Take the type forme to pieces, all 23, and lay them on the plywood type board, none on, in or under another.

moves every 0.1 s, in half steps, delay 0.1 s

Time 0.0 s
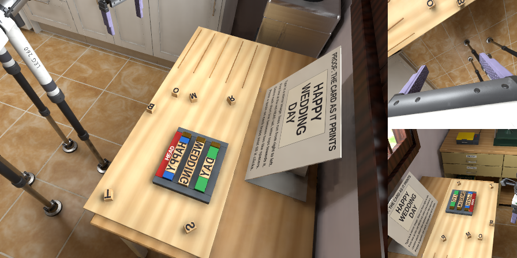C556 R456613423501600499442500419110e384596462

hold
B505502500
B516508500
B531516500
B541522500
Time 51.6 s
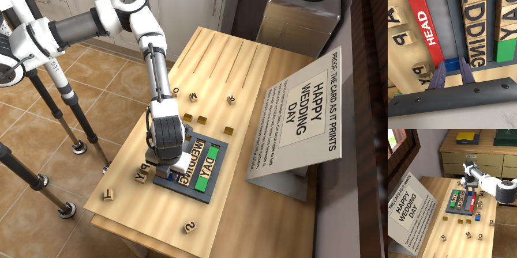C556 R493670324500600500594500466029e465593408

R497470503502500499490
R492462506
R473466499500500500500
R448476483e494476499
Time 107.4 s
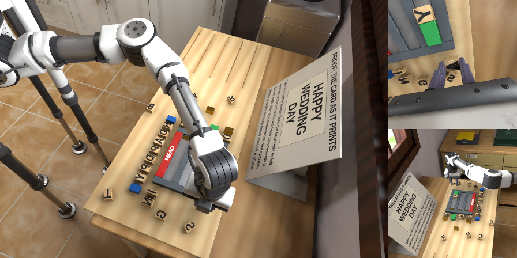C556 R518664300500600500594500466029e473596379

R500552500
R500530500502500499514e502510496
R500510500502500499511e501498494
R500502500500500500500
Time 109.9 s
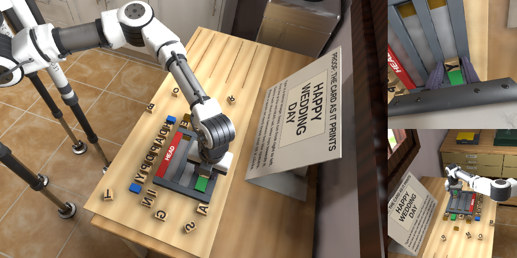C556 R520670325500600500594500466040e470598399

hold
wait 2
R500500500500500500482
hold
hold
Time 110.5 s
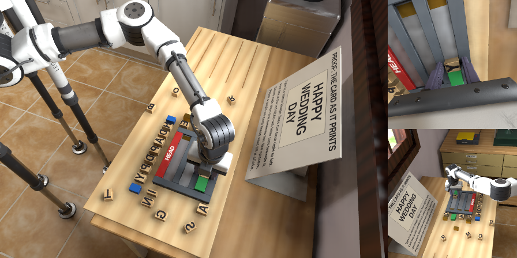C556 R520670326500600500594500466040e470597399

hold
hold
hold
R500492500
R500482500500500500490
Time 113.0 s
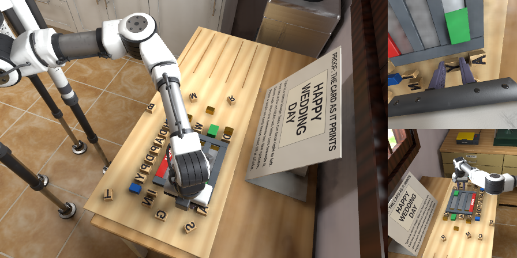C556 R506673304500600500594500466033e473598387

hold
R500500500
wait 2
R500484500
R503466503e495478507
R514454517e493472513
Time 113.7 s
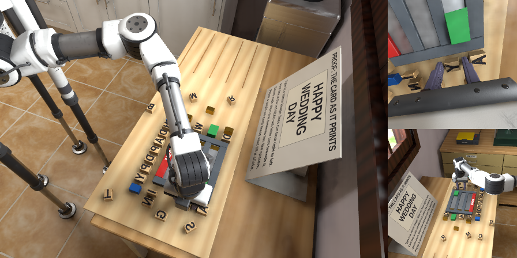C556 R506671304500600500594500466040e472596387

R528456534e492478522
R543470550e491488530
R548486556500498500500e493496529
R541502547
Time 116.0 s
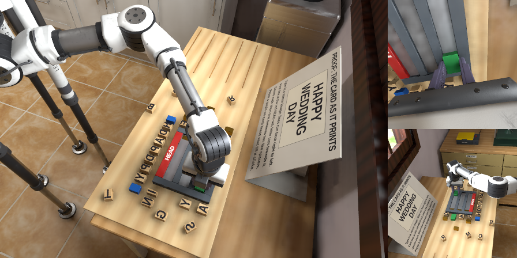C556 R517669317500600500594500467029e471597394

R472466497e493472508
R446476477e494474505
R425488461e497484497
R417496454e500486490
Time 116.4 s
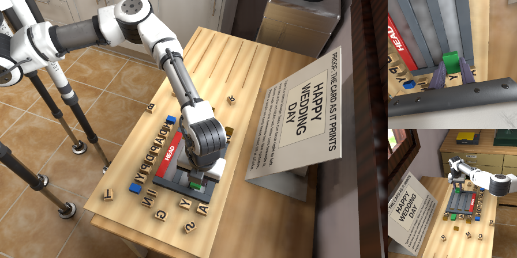C556 R512662316500600500594500467029e470592396

R421504456e501490486
R430514461e503496485
R450518473498502501500e504506486
R476512486e502504493
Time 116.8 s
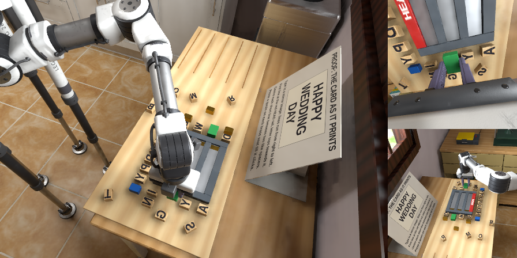C556 R496663308500600500594500467029e470590393

hold
hold
R501526502
R500550500
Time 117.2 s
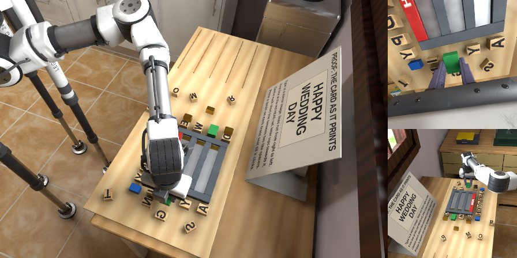C556 R493664306500600500594500466029e470590392

R500552500
R500530500502500499515
R501512502502500499511
hold
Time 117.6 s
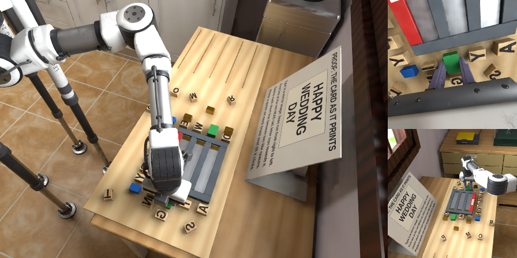C556 R493673306500600500594500466029e471595392

R500500500
hold
hold
hold
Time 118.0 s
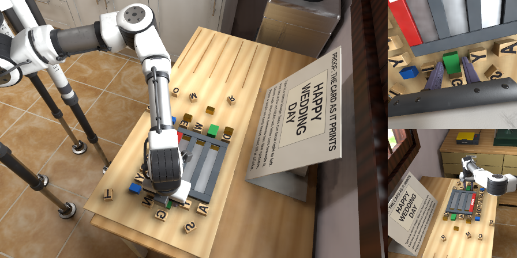C556 R493673306500600500594500466040e471595392

hold
R500484500
R500464500500500500515
R501442502e492468506
R502430506500500500540e489460509
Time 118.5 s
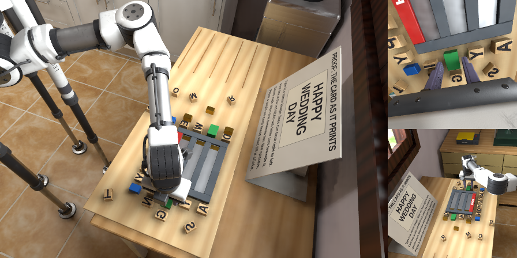C556 R493669306500600500594500466040e471593392

R504416512500500500540e486456514
R507410518500500500540e482456519
R511406527500500500540e481456521
R512408531500500500539e479458525
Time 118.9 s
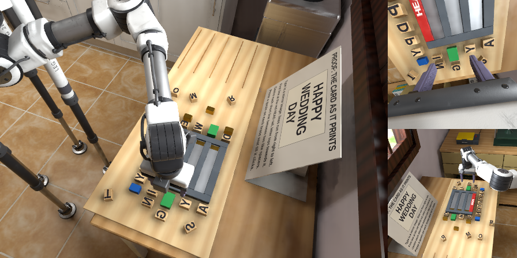C556 R494649309500600500594500466086e467583396

R515410537e483478529
R514414540e488496530
R516424541e487494528
R516434539
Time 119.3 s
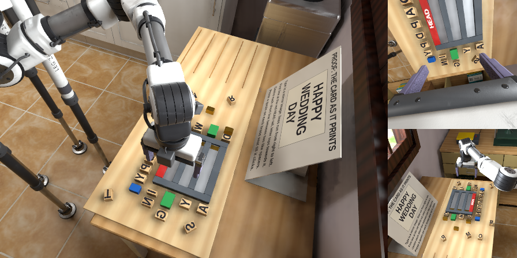C556 R497634316501600500594499466110e465580400

R512448531
R509464524
R504482512
hold
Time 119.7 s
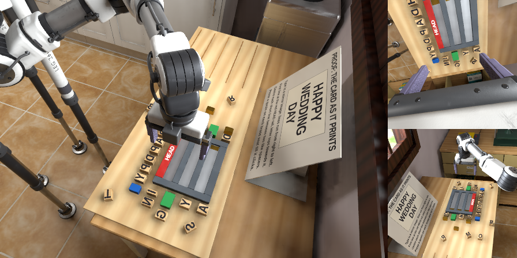C556 R499624322500600500594500466110e462577404

hold
hold
hold
hold
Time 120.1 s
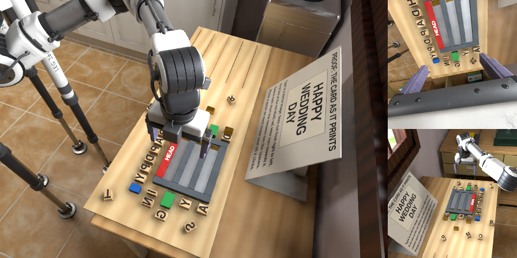C556 R499624322500600500594500466110e462577404

hold
hold
hold
hold
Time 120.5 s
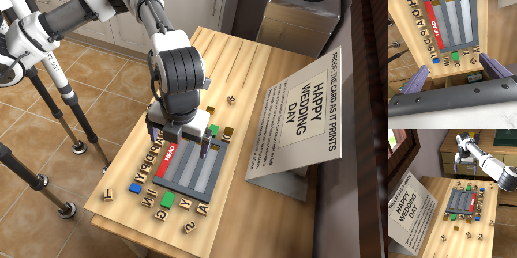C556 R499624322500600500594500466110e462577404

done
